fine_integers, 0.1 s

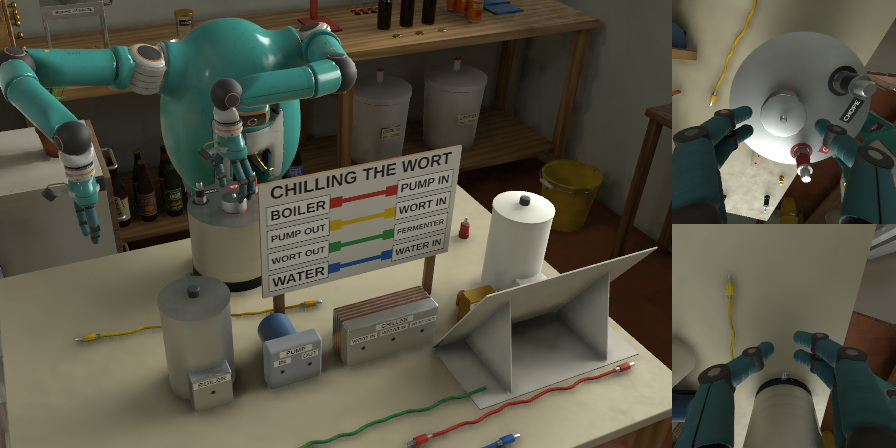R 391 -454 973, 0 0 -100, -100 -9 0, 21, tips 0 -20 146, 12 19 147, -12 18 146. L 403 -127 1024, 1 1 -100, -95 -32 -1, 69, tips 0 43 145, 12 -43 147, -12 -43 147. Base. Camera 1815 -509 1877, -76 35 -55, 40 91 2
39141,-45361,97308,-23189,21156,41,2110,0,-1986,14551,1152,1853,14696,-1152,1815,14623,40333,-12749,102378,-25490,18232,-21,6892,0,4342,14526,1152,-4255,14656,-1151,-4266,14661,0,0,0

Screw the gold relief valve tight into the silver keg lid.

39125,-45379,97266,-23192,21159,39,2120,0,-2006,14549,1152,1863,14691,-1151,1825,14618,39313,-10357,105578,-26555,16641,-13,4568,0,3184,14525,1151,-3095,14654,-1151,-3101,14659,-8,4,0
